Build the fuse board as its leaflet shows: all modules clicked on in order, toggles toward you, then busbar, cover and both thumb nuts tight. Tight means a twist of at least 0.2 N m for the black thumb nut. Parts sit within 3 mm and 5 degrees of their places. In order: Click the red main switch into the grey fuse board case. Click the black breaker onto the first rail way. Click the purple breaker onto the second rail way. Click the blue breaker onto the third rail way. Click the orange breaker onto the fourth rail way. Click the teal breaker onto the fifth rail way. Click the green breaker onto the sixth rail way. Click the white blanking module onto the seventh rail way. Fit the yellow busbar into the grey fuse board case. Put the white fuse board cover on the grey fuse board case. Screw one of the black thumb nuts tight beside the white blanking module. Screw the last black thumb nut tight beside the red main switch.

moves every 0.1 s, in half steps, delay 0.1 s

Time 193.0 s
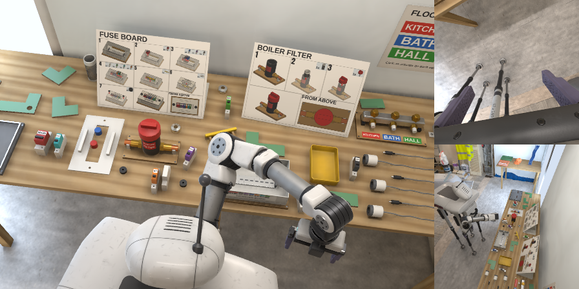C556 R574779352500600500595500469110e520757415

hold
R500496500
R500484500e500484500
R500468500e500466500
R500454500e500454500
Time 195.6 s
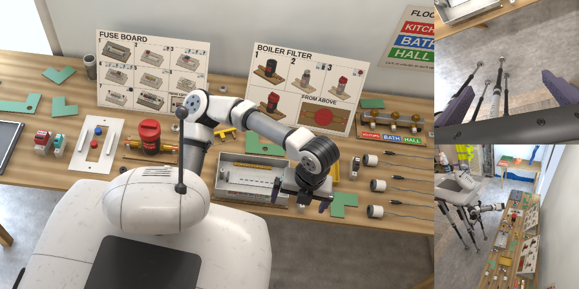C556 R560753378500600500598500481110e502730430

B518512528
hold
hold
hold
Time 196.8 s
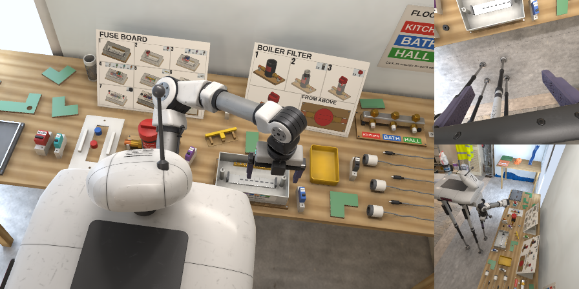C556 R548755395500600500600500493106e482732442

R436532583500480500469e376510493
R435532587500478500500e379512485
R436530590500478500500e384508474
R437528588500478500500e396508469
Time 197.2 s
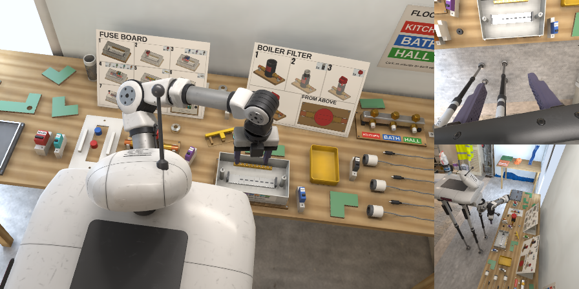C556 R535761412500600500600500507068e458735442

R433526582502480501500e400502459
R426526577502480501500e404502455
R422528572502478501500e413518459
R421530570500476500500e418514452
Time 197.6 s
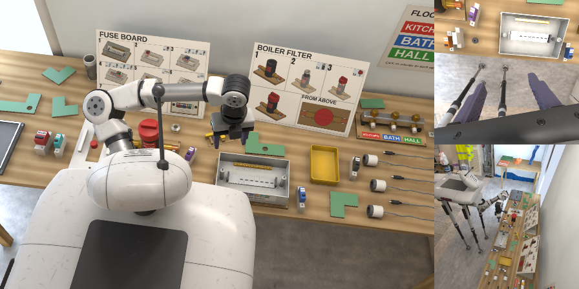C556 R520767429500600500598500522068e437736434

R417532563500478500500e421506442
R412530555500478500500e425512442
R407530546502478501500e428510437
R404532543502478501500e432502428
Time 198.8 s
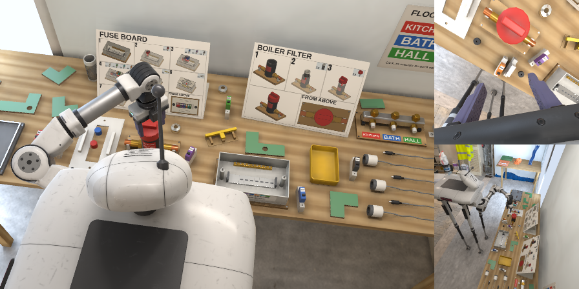C556 R460786454501600500577500564068e397745394

R397530520499480502500e483490440
R396530521499478502500e487494450
R397530524500478500500
R395532523502478501500
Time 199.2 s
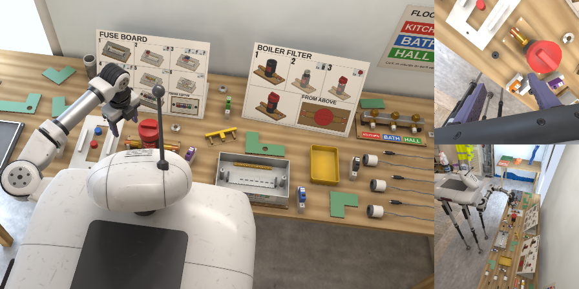C556 R439792458500600500566500575068e393746382

R394532522501480503500
R394530521499480502500
R396530521500478500500
R395530523502478501500
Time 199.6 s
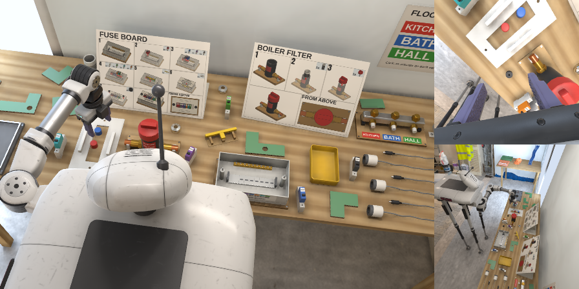C556 R417799463500600499554500584068e390751378

R397530524502480501500
R399530525499480502500
R396528526499478502500
R394526527502478501500
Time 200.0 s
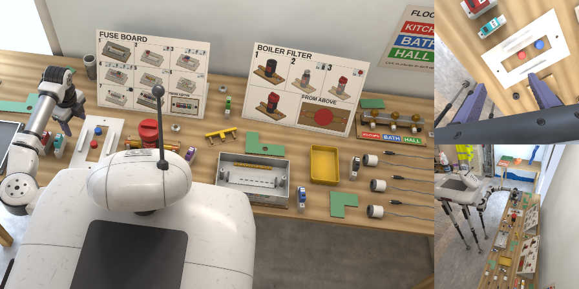C556 R395805468500600499540501591068e390755378

R396526528502478501500
R400528527501480503500
R400530527501480503500
R403532526502480501500
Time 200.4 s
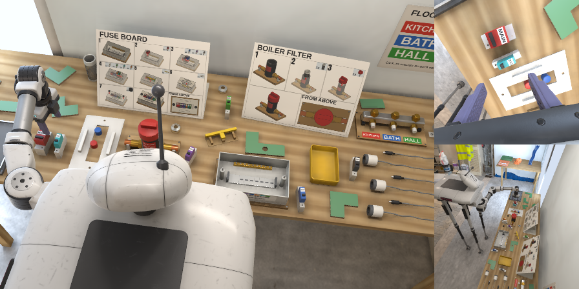C556 R373811473500600500526500597068e391758384

R427538520500484500500
R457544513
R481540507501498503500
R495530502
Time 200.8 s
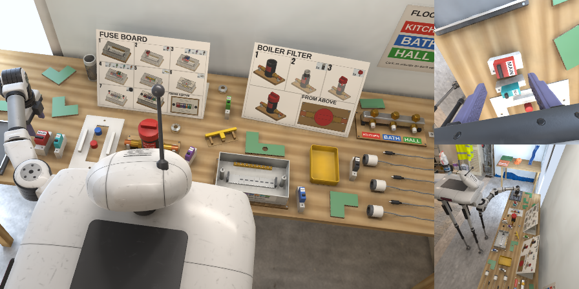C556 R360819476501600499517501599068e393763392

R500516500
hold
hold
hold
R502520501
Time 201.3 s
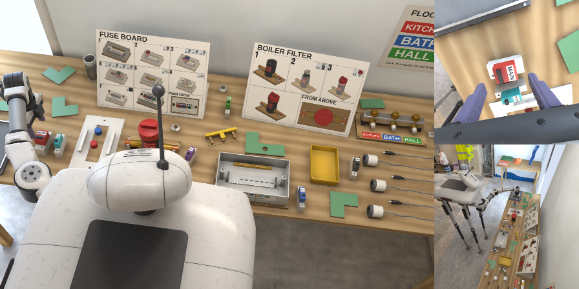C556 R360822476500600500517500599068e393765392

R501540498
R502554496
R502554496
R503548499
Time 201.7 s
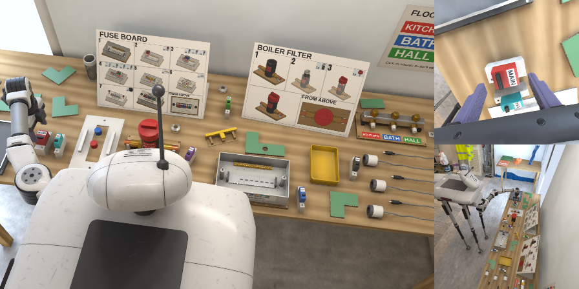C556 R360829476500600500517500599068e392768392

R500536500500498500460
R500522500500498500460
R500512500500500500460
R500504500500502500460
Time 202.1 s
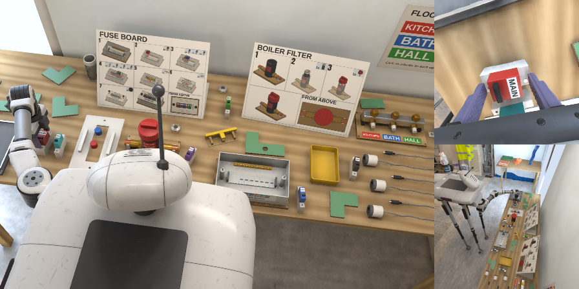C556 R360837476500600500516500599061e392772392

R500502500500500500460
R500500500500500500490
R500500500500500500490
R500500500500500500490
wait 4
R500478500
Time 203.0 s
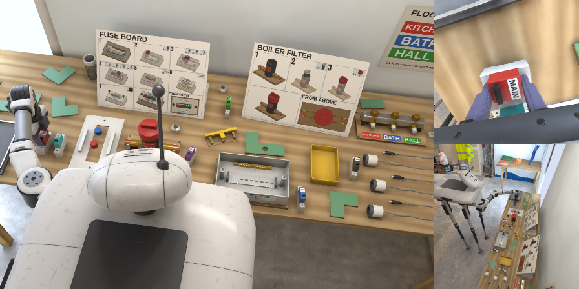C556 R360837476500600500516500599044e392772392

R501452498
R501420498
R503402499
R508390497
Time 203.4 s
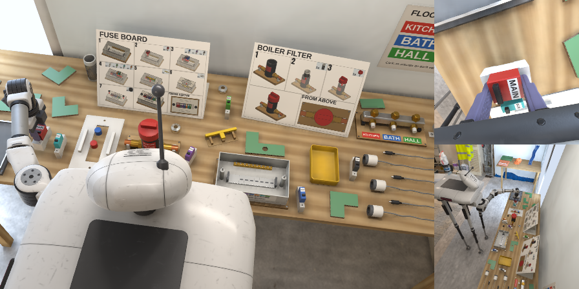C556 R360826476500600500516500599044e392768391

R519396493
R550422481
R583452471500498500500
R600478464
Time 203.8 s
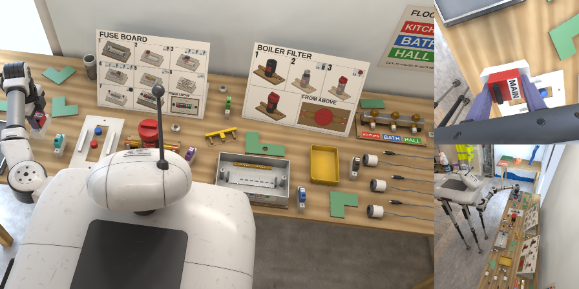C556 R367808473499600500516500599044e392757388

R605490462
R606500460
R603502461
R602504463
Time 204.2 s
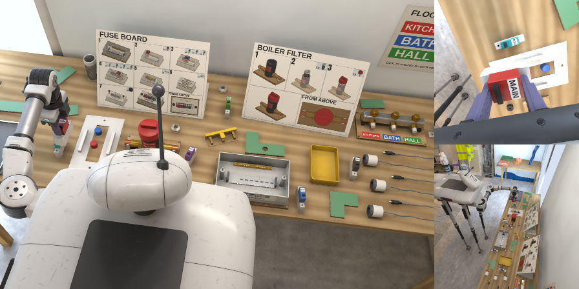C556 R389806465499600500515500599044e389754376

R604502463499498497500
R606502464e497502481
R605502466
R607502467
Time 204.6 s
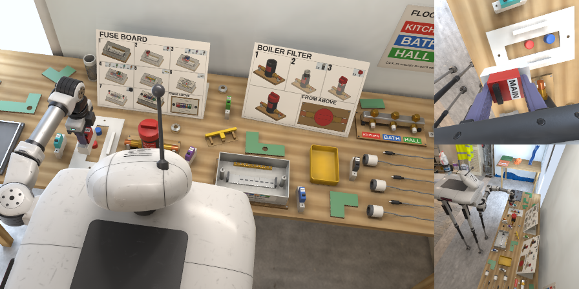C556 R410806457500600500515500599044e389753370

R607500467500498500500
R609498468
R608500469
R611502473
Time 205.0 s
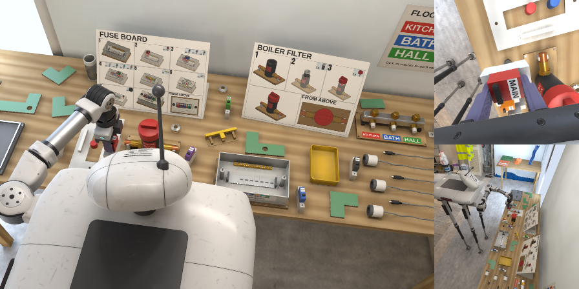C556 R432806450499600500514500599044e389751370

R614502476
R613500483501498498500
R613500487
R615498492
